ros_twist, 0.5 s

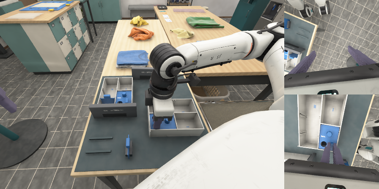R 311 -220 65, 0 0 -100, -85 52 -1, 11. L 471 191 229, 0 0 -100, 0 100 0, 128. Base. Head -33 46. Camera 137 -44 468, 58 -38 -72, -55 -84 0

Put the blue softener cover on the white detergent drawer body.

right_twist: {linear: {x: 0.000, y: 0.000, z: -0.014}, angular: {x: 0.01, y: 0.00, z: 0.00}}
right_gripper: {position: 0.000}
left_twist: {linear: {x: 0.000, y: 0.000, z: 0.000}, angular: {x: 0.00, y: 0.00, z: 0.00}}
left_gripper: {position: 0.128}
cmd_vel: {linear: {x: 0.000, y: 0.000}, angular: {z: 0.000}}
head: {pan: 0.00, tilt: 0.00}
